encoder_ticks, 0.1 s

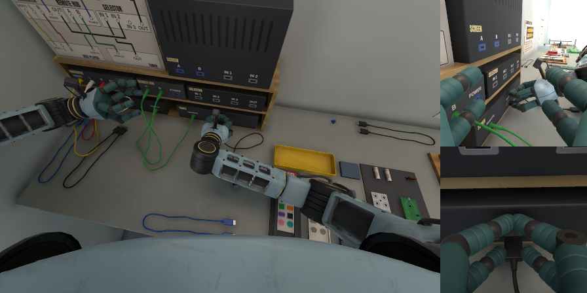R joints 29 7 -70 94 147 88 -9, 515 0 860, 87 -20 -45, -22 -98 0, 0, tips 19 -5 129, 19 5 130, -19 15 130, -19 -15 130. L joints 77 69 -109 80 -164 -76 -34, 484 243 1006, 15 -98 9, -99 -15 1, 59, tips 19 38 131, 19 -38 131, -19 -38 131, -19 38 131. Torso joints 693. Base. Head 0 60. Camera 118 3 1376, 49 0 -87, 0 -100 0
2380,2129,1248,3121,3724,3051,1942,0,19,-5,129,19,5,130,-19,15,130,-19,-15,130,2926,2830,807,2954,185,1186,1661,59,19,38,131,19,-38,131,-19,-38,131,-19,38,131,693,0,0,2048,2049,2734

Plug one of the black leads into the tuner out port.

2380,2129,1249,3117,3723,3048,1944,0,19,14,117,19,-26,107,-19,-18,110,-19,18,110,2926,2829,807,2953,185,1186,1662,60,19,37,131,19,-38,131,-19,-38,131,-19,37,131,693,0,0,2048,2048,2734
